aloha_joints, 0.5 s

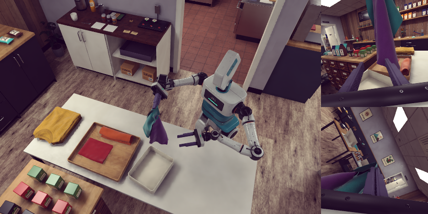R joints 93 19 -35 72 67 -56 -53, 683 -41 639, 74 67 -4, 41 -41 82, 2. L joints 72 59 -80 129 -3 -41 84, 573 104 322, 88 -47 -6, -47 -88 1, 64. Torso joints 360. Base. Camera 1179 700 1721, -38 -52 -77, -80 59 -1
[1.263, 1.030, -1.399, 2.246, -0.058, -0.717, 1.470, 0.50, 1.618, 0.330, -0.613, 1.263, 1.163, -0.970, -0.923, 0.01, 0.360, 0.000, 0.000, 0.000]

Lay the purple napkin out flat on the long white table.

[1.260, 1.029, -1.398, 2.245, -0.062, -0.715, 1.471, 0.48, 1.616, 0.330, -0.613, 1.265, 1.161, -0.968, -0.921, 0.00, 0.360, 0.000, 0.000, 0.000]
